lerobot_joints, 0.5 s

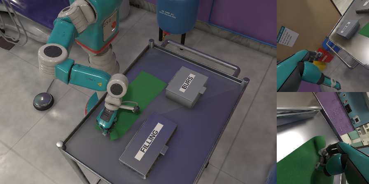R joints 121 66 -123 92 66 -92 117, 365 -368 802, 0 2 -100, -1 -100 -2, 0, tips 11 25 68, 13 36 68, 4 29 46, -6 27 41, -13 25 37. L joints 141 38 -77 113 100 -104 77, 300 71 1033, 0 0 -100, -100 0 0, 63, tips 10 8 81, 14 -69 82, 3 -70 83, -8 -70 80, -19 -69 68. Torso joints 211. Camera 672 -620 1524, -35 48 -81, 84 55 -4
{"right_j1.pos": 121.2, "right_j2.pos": 66.4, "right_j3.pos": -123.4, "right_j4.pos": 92.3, "right_j5.pos": 65.6, "right_j6.pos": -92.1, "right_j7.pos": 116.6, "right_grip.pos": 0, "right_thumb_x.pos": 11.4, "right_thumb_y.pos": 25.1, "right_thumb_z.pos": 68.5, "right_index_x.pos": 13.0, "right_index_y.pos": 35.9, "right_index_z.pos": 68.2, "right_middle_x.pos": 4.0, "right_middle_y.pos": 28.9, "right_middle_z.pos": 45.5, "right_ring_x.pos": -6.1, "right_ring_y.pos": 26.8, "right_ring_z.pos": 41.1, "right_little_x.pos": -13.3, "right_little_y.pos": 25.4, "right_little_z.pos": 36.8, "left_j1.pos": 141.5, "left_j2.pos": 37.8, "left_j3.pos": -76.7, "left_j4.pos": 112.8, "left_j5.pos": 100.1, "left_j6.pos": -103.5, "left_j7.pos": 76.7, "left_grip.pos": 100, "left_thumb_x.pos": 10.0, "left_thumb_y.pos": 7.6, "left_thumb_z.pos": 81.3, "left_index_x.pos": 13.9, "left_index_y.pos": -69.5, "left_index_z.pos": 82.1, "left_middle_x.pos": 2.6, "left_middle_y.pos": -69.8, "left_middle_z.pos": 82.7, "left_ring_x.pos": -8.3, "left_ring_y.pos": -70.2, "left_ring_z.pos": 80.2, "left_little_x.pos": -18.6, "left_little_y.pos": -68.7, "left_little_z.pos": 67.6, "t1.pos": 211.0}

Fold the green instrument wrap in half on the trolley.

{"right_j1.pos": 121.2, "right_j2.pos": 66.4, "right_j3.pos": -123.4, "right_j4.pos": 92.4, "right_j5.pos": 65.5, "right_j6.pos": -92.1, "right_j7.pos": 116.7, "right_grip.pos": 0, "right_thumb_x.pos": 12.9, "right_thumb_y.pos": 33.6, "right_thumb_z.pos": 66.7, "right_index_x.pos": 14.0, "right_index_y.pos": 27.6, "right_index_z.pos": 66.9, "right_middle_x.pos": 4.0, "right_middle_y.pos": 28.9, "right_middle_z.pos": 42.3, "right_ring_x.pos": -6.7, "right_ring_y.pos": 26.8, "right_ring_z.pos": 38.3, "right_little_x.pos": -13.0, "right_little_y.pos": 25.4, "right_little_z.pos": 35.1, "left_j1.pos": 141.5, "left_j2.pos": 37.8, "left_j3.pos": -76.7, "left_j4.pos": 112.9, "left_j5.pos": 100.2, "left_j6.pos": -103.5, "left_j7.pos": 76.7, "left_grip.pos": 100, "left_thumb_x.pos": 10.0, "left_thumb_y.pos": 7.6, "left_thumb_z.pos": 81.3, "left_index_x.pos": 13.9, "left_index_y.pos": -69.5, "left_index_z.pos": 82.1, "left_middle_x.pos": 2.6, "left_middle_y.pos": -69.8, "left_middle_z.pos": 82.7, "left_ring_x.pos": -8.3, "left_ring_y.pos": -70.2, "left_ring_z.pos": 80.2, "left_little_x.pos": -18.6, "left_little_y.pos": -68.7, "left_little_z.pos": 67.6, "t1.pos": 211.0}
